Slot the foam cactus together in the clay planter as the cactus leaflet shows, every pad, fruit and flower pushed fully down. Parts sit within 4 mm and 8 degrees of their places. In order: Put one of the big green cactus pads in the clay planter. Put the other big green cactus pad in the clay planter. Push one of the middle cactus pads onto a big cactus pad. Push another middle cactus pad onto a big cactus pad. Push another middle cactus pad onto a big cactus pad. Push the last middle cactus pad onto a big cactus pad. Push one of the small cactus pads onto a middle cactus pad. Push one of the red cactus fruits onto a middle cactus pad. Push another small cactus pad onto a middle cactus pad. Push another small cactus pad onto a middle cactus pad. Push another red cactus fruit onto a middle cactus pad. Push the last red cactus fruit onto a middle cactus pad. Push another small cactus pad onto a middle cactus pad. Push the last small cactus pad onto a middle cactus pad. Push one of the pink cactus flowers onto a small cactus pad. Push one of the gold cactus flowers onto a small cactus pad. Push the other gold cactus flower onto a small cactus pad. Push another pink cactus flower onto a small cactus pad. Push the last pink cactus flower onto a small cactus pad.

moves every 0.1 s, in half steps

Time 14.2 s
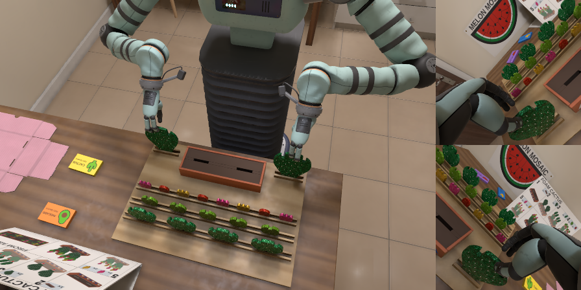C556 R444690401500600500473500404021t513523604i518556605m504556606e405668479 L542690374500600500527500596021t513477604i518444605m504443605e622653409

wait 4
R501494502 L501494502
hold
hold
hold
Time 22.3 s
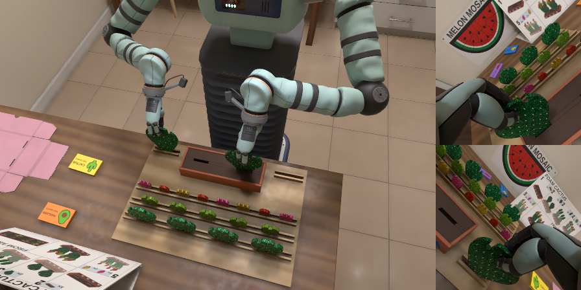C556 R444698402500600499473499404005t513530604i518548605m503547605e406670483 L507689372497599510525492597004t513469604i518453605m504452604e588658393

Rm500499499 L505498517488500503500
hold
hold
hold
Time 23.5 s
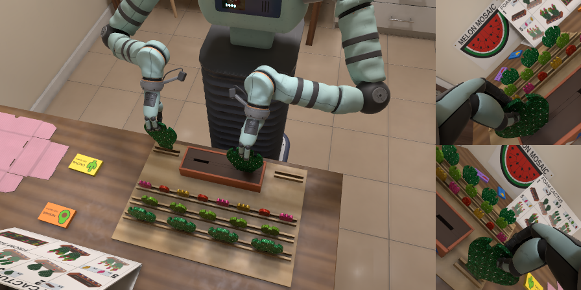C556 R444690401500600500472500404005t513530604i518548605m503547605e406669479 L508693376493600498525504597004t513469604i517453605m504451605e591662397

R521468486506500500500 Lt500501500i500499500m500499500
R529472479506500498500 L502496501t500501500i500498500m500498500
R535478475506500498500 Lt500502500i500498500m500497501
R538482474508500498500 L502496501t500503500i500497500m500497500
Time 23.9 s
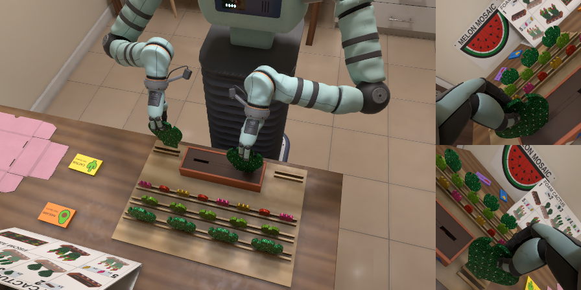C556 R450685397501600505472505404005t513530604i518548605m503547605e410669468 L508693376494600498525504597008t513471604i517451605m504450605e591662397

R540484472508500498500 L501490502t500503500i500496500m500496500
R541488469508500498500 L501474502
R542492471508500498500 L501458498t500502500
R538492472508500498500 L505454476i500499500
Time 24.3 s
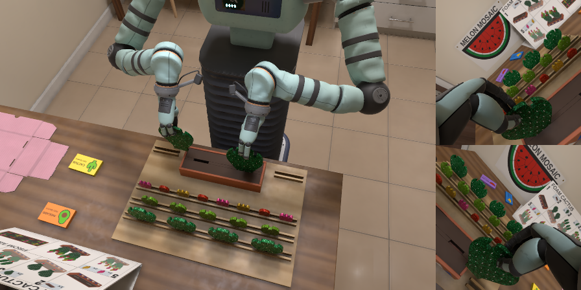C556 R459683390503599512472512405005t513530604i518548605m503547605e416669455 L508688376493600498525504597014t513473604i517447605m504446605e590661396

R536494475508500498500 L512460447t500504500i500497500m500498500
R535496475505500496500 L517480420501502498500
R531498478503500497500 L519498401501502496500m500498500
R528500482504500499500 L523508391
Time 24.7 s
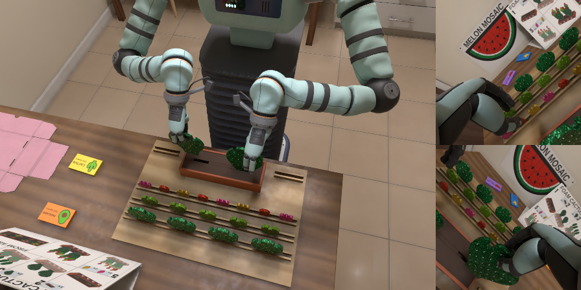C556 R467683384505598517473517405005t513530604i518548605m503547605e422667446 L511684359495600499526502597020t513477604i517445605m504444605e592654391

R524500483504500499500 L523514391499502498500
R521500486 L521520394499502496500
R519500488502498499500 L522524396499500496500
R514502492 L520530403499500498500
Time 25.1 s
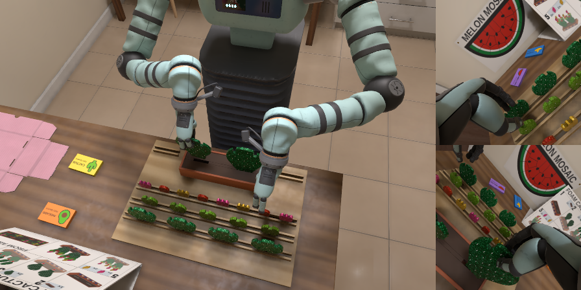C556 R472684381505598520473520406005t513530604i518548605m503547605e426666441 L516689335498600500526500596021t513477604i517444605m504444605e591650388

R511502495 L518536411499502498500
R506502498499500498500 L515540429
R501504502 L511542451498500499500
L505536476
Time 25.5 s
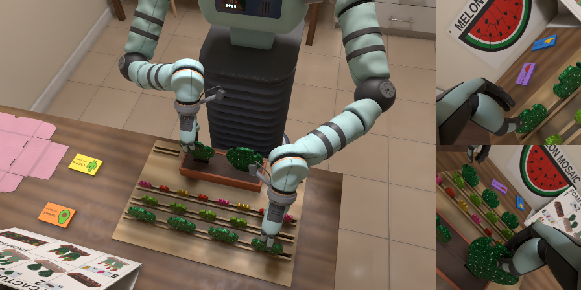C556 R473685379505598520474521406005t513530604i518548605m503547605e428667441 L519698318500600501527499596021t513477604i517444605m504444605e585649386

L500528494
L500514500
L501502502
hold
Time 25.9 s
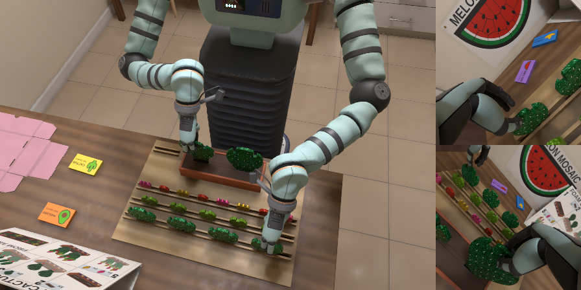C556 R473685380506598520474521406005t513530604i518548605m503547605e428667441 L520702317500600500527500596021t513477604i517444605m504444605e583650387

hold
R499506504500494500500 L499508502
R499512504500488500500 L499518502
R498510501500490500500 L499522504
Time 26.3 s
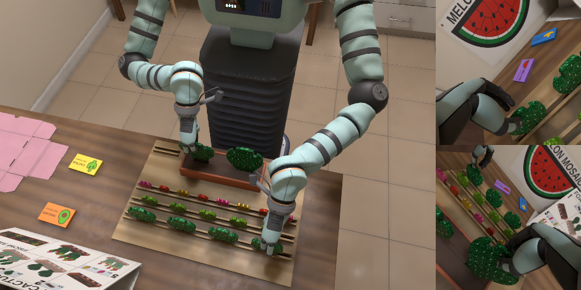C556 R473687380504598520479521404005t513530604i518548605m503547605e427667442 L519705317500600500527500596021t513477604i517444605m504444605e583651387

R497508497 L501522504t500498501i500502500m500503500
R498504494 L501518502t500496501i500505500m500505500
R499502498498500499500 L501510502m500505500
R502500508492500500500 L501504502t500495500i500505500m500505500
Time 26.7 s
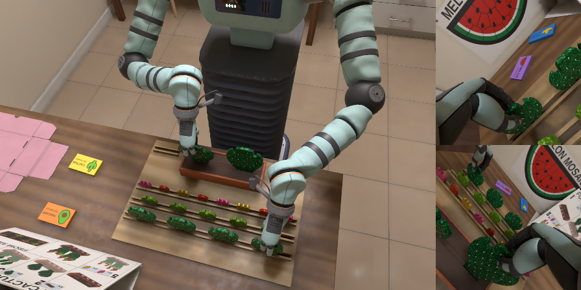C556 R472689379505598519480519404005t513530604i518548605m503547605e427668443 L520709317500600500527500596013t513474605i517449605m504448605e582653388

R506498519487500504500 Lt500497499i500501500m500501500
R508496527483500505500 L501498504t500495498i500503499m500501499
R508496527481500506500 Lt500499500i500501500m500501500
R503496518488500503500 Lt500497499i500503499
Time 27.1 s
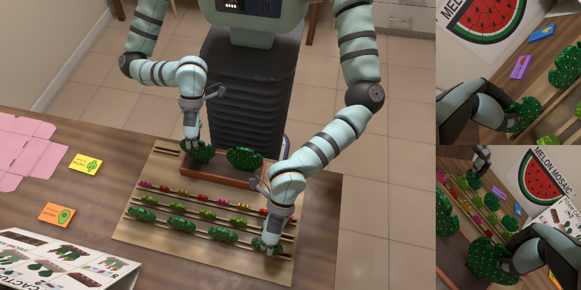C556 R474689383501600506479506402005t513530604i518548605m503547605e425671448 L520709317500600500527500596008t513471604i517451605m504450605e582653388

R500496508
Lm500501499
Li500501500
R501498502 Lt500498500
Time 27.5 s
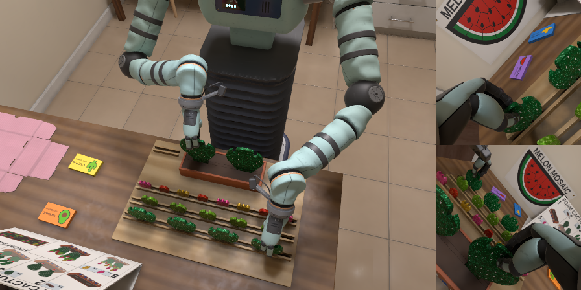C556 R474689383501600506479506402005t513530604i518548605m503547605e425671449 L520710317500600500527500596006t513470604i517452605m504451605e581653388

hold
R501498504498500501500 L501494502
R502504508494500502500 L501482502m500501500
R503510512492500502500 L499470502500502500500i500502499
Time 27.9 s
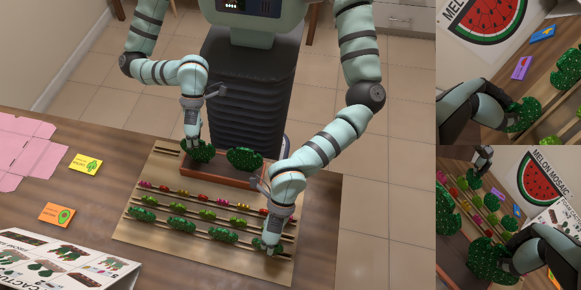C556 R474689384500600504479504402005t513530604i518548605m503547605e425671449 L520708317500600500527500596006t513469604i517452605m504451605e582653388

R503510512490500503500 L497456505500508500500
R501510510492500502500 L498446509500514500500e519474488
R500508508496500501500 L498436515500522500500i500501500
R501506504t499501500 L494430523500530500500
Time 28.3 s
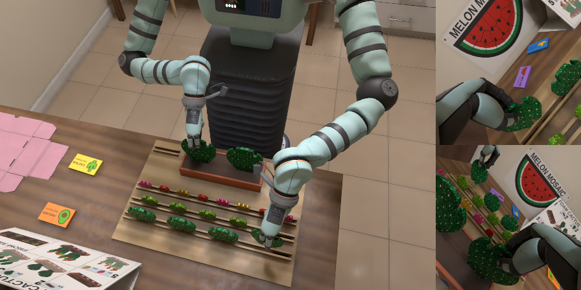C556 R474692385499600499479499402005t513530604i518548605m503547605e424673452 L519695319500600499540501592005t513470604i518452605m504451605e587648386

R501500502t500501500i500499500 L491432534500536500500
R501496502t500499500i500501500m500501500 L489438541502538499500t500498499
Rt500499500i500502500m500502500 L486444546502540499500
Rt500498500i500503500m500503500 L485450550500540500500
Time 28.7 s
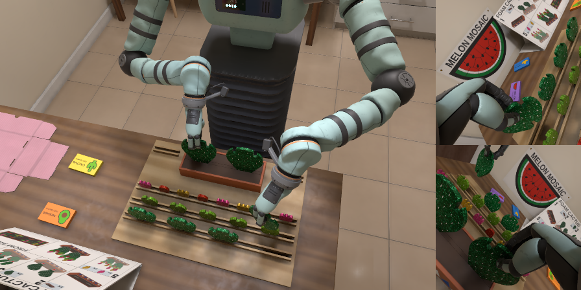C556 R474693385499600499479499402007t513529604i518549605m503548605e424673452 L516683328500600499565501576005t513469604i518452605m504451605e593642385

R499494502t500497500i500503500m500503500 L484456553502540501500i500502499
R499490502t500498500m500504500 L484462553502540501500
R501474502t500498500i500502500 L484466553502540499500
R498460499m500503500 L484468553502540499500i500501500
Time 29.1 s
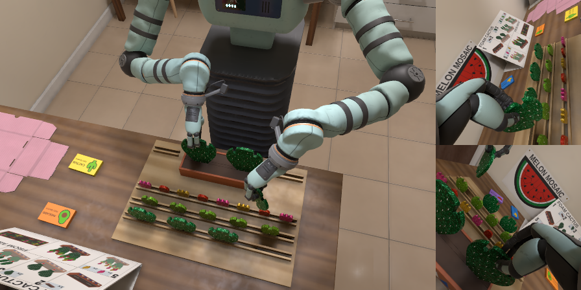C556 R474689385499600499479499402013t513526604i518552605m503552605e424673452 L513675339500600499585500553005t513469604i518452605m504451605e597639385

R477458484i500502501 L484470554500540500500
R455464465500502500500t500496501i500504501m500504501 L483472557500540500500
R438480443 L481476557502540499500
R431498426500504500500t500497500 L479478558502540499500
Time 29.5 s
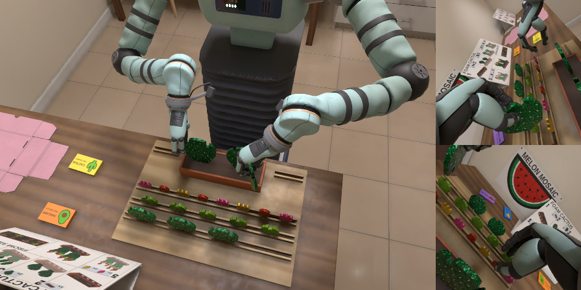C556 R464683375499600500478499402020t513523605i518556606m503556605e421668448 L509670351500600499597500525005t513469604i518452605m504451605e598637385

R441510411 L480478562502540501500
R457516402499504498500 L481480564502540501500
R481522397498504499500 L481484566502540499500
R502528398498504501500 L480486568502538499500
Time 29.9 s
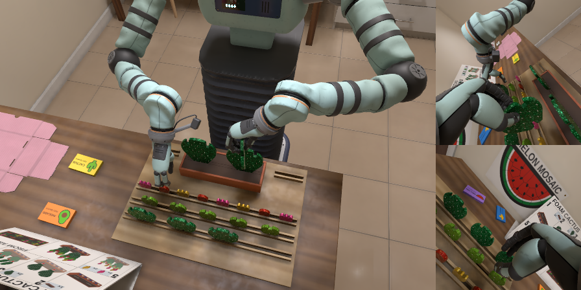C556 R456688353500600501475501403021t512522604i518556606m503556606e422661439 L505666365500600499600500495005t513469604i518452605m504451605e597636384

R516532406498504501500 L481490566500532500500
R525534414 L482496559500528500500
R526538432496502501500 L485502550502522499500
R522538454 L489506541502516499500
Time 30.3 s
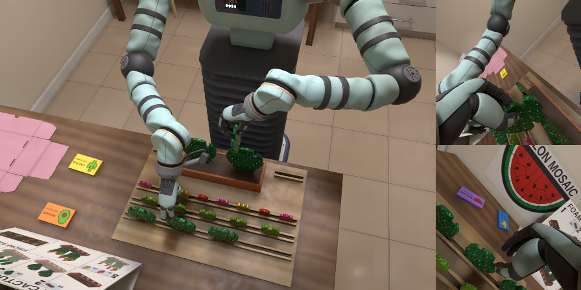C556 R461697335500600501473501404021t512522604i518556606m503556606e435655426 L501667377500600499597499476005t513469604i518452605m504451605e593636383

R514532475 L493510525502510501500
R506526492 L495512512501506502500
R502516501498500499500 L498506507500502500500
hold
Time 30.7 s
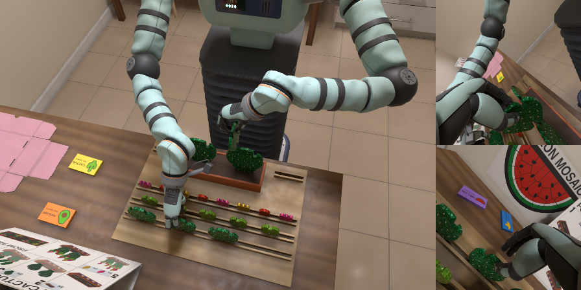C556 R462702333500600500473500404021t512522604i518556606m503556606e439654424 L501669379500600500596500473005t513469604i518452605m504451605e592638383

Li500502499
hold
R501498502 L501498502
R499508502 L502504499502498506500
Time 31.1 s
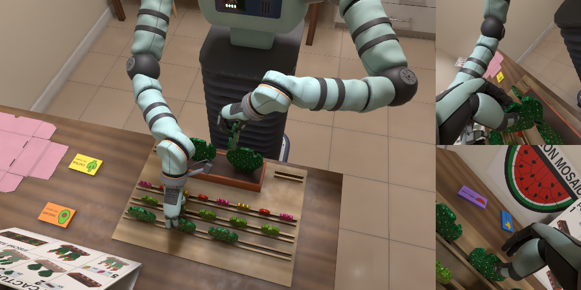C556 R462703333500600500473500404021t512522604i518556606m503556606e439654424 L501669379499600500596501473005t513469604i518452605m504451605e593638383

R499516502 L504510499503494512500
R501522504 L502512501501496510500
R501522504t500503501i500496500m500496500 L501516502
R499516502t500505501i500494500m500494500 L499520502
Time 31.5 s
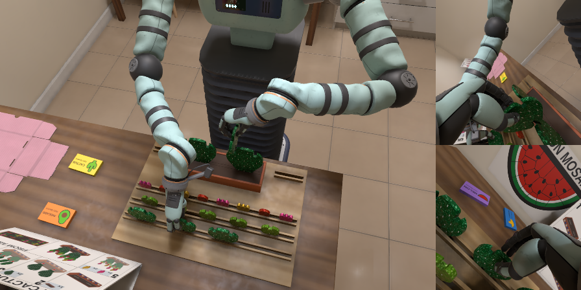C556 R462708333500600500473500404019t513523605i518554606m503555606e441656425 L501673378494600501597506475005t513469604i518452605m504451605e595643386

R499508502t500505500i500494500 L499522502
R499504502t500506499i500495499m500494499 L501518502
Rt500506498i500496499m500498499 L501514502
R501498504t500502500i500498500m500498500 L500516506496500499500
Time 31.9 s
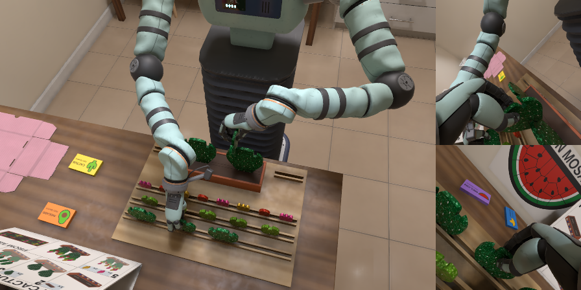C556 R462709333500600500473500404007t513529604i518549605m503549605e441656425 L501677378494600501597506475005t513469604i518452605m504451605e595646387

Rt500501500i500499500 L501518510492500502500
Rt500502499i500498499 L502514508
Rt501504499i500497499m500498499 L501510504
L499504502
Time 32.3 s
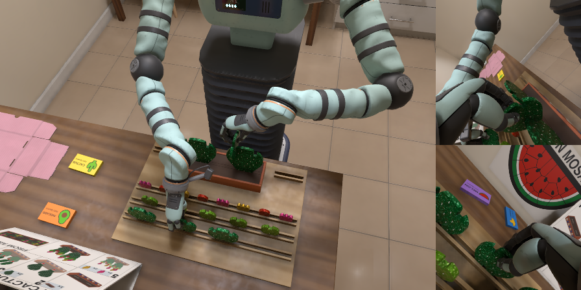C556 R462710333500600500473500404005t513530604i518548605m503548605e441656425 L501681379493600498597506475005t513469604i518453604m504451605e596648389

L499500502
Rt500503499
hold
R499494502 Lt501498500i500501500m500501500
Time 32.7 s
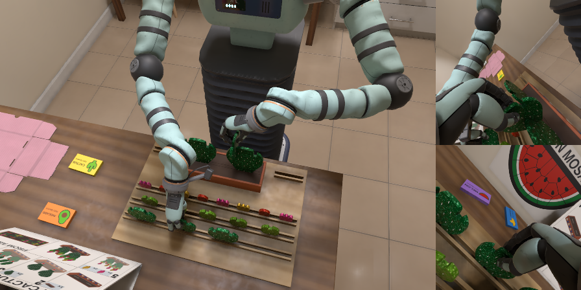C556 R462710333500600500473500404005t513530604i518547605m503548605e441656425 L501681379493600498597506475005t513469604i518453604m504451605e596649389

R499480502e494488495 L501496502t500499500
R501462504500498500500e486486496 Lt500501500i500499500m500499500
R503446510500488500500 L499496502t500502500i500499500m500498500
R504438515500478500500 Lt500502500i500498500m500497500
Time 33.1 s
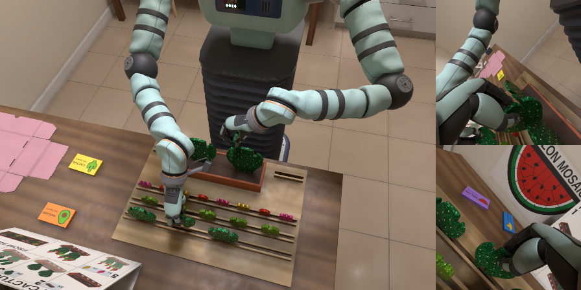C556 R463701334500600500479500402005t513531604i518547605m503548605e438654425 L501681379493600498597506475008t513471604i518451605m504450605e596648389

R508436527500468500500 L499494502t500502500i500498500
R514436540500458500500 L499490502t500502500i500497500m500498500
R515442546502454499500 L499474504t500502500i500497500m500498500
R516450547502454499500 L502458499499496498500t500502500
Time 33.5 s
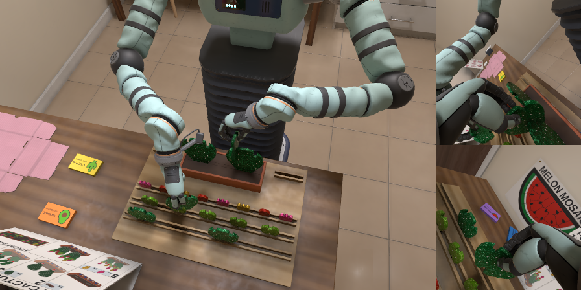C556 R466688342499600499510499401005t513531604i518547605m503548605e428653429 L501677379493600498597506475013t513473604i518448605m503447605e596647388

R518454547502454499500 L514458471499482498500i500498500e510480493
R518460547502454499500 L526468440500468500500t500504500i500496500m500497500
R518462547501454498500 L530484423502456499500
R518464549501454498500 L526498418502448499500
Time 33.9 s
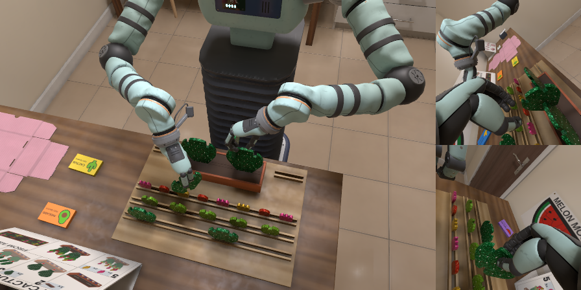C556 R470680352500600499543499410005t513531604i518547605m503548605e420651432 L506672365495600497600505502019t513477604i518445605m503445605e600642387

R518466549502454499500 L518508418502446499500i500499501
R519468551502454499500 L509512423502446499500
R517468553502454499500 L495516426501446498500
R518470555502454499500 L486520431501444498500
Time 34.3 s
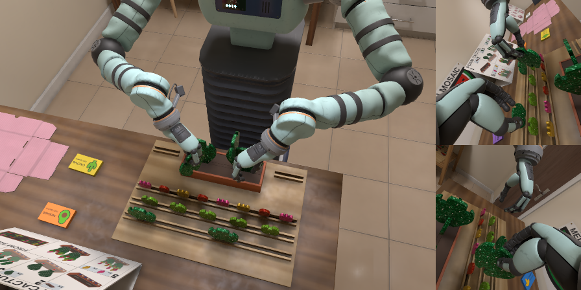C556 R474673363499600499572500430005t513531604i518547605m503548605e415649435 L507676348497600498590504543020t513477604i518444606m503444605e598642387

R520472557502454499500 L477522436499444498500
R521472558502454499500 L468528439499446498500
R523474558502458499500 L461532443500446500500
R520478557502462499500 L456538450500444500500
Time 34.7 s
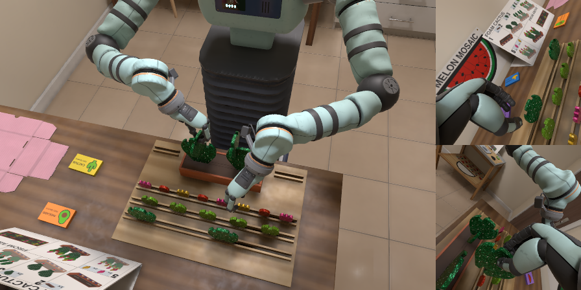C556 R479668375499600499590500457005t513531604i518547605m503548605e411646436 L500683334498600500565502576020t513477604i518444606m503444605e585644384

R519484553502468499500 L452546456499446498500
R518492547502476499500 L453556461499450498500t500500501
R511504532501484498500 L463558473499458498500
R507512517501490498500 L475558486498466499500
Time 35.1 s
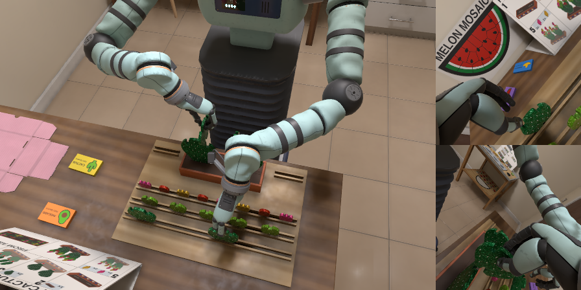C556 R481668384500600499596500472005t513531604i518547605m503548605e410646437 L492696326500600501535499594021t512477605i518444606m503444605e566648385

R504508507 L488546493498478499500
L496532499498490499500
R502498501 L499516504498496501500
L501504504
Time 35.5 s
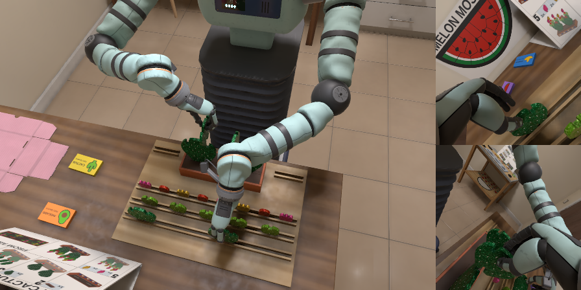C556 R482669384500600500596500473005t513531604i518547605m503548605e410647437 L490702325500600500527500596021t513477605i518444606m503444605e560650387

hold
hold
R501502502501502496500 L501508502
R499508502500504492500 L502518501
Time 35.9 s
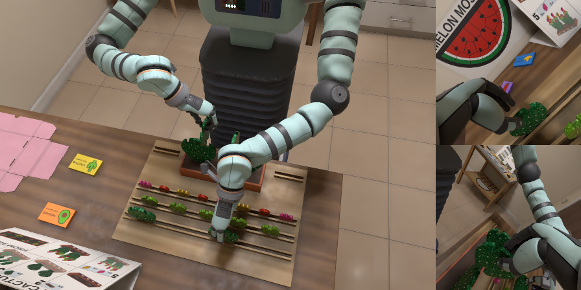C556 R482670384503600500596498472005t513531604i518547605m503548605e410648438 L490704325500600500527500596021t513477605i518444606m503444605e560651387

R499512502500502492500 L503522503
R501516502 L503522503t500496500i500504500m500502501
R501520502 L502516501t500494500i500506500m500504501
R501522502 L502508501t500494500i500507500m500505500
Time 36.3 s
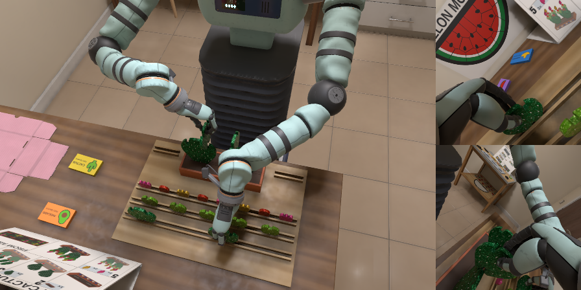C556 R481674384505600500596495472005t513531604i518547605m503548605e411651441 L491709325500600500527500596013t513473605i518448606m503447606e559652388

R502518501 L501504504t500495499m500506499
R502514501 Lt500495499i500504499m500503499
R502514499504502499500 L501498502t500498500i500502500m500502500
R499518496506502498500 Lt500498499i500504499
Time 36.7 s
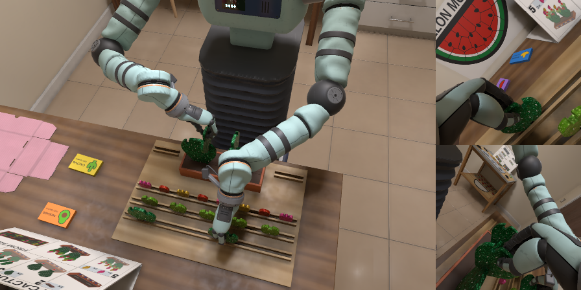C556 R481679384506600502596495471005t513531604i518547605m503548605e411654442 L490709325500600500527500596006t513470605i518452606m503451605e558652389

R499516498504500501500 Lt500497499m500501500
R502512499 Lt501496499i499504499
R502504501500500500500 Lm500501499
R501498502
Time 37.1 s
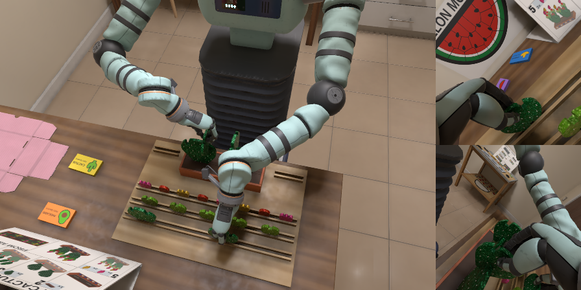C556 R481681383506600504596495471004t513531604i518547605m503548605e412655442 L490709325500600500527500596005t513469604i517453606m504451605e558652389

hold
Li500503499
Rm500500501 Lt500498499
Rt500501500i500499500m500500501 L502482501i500502499
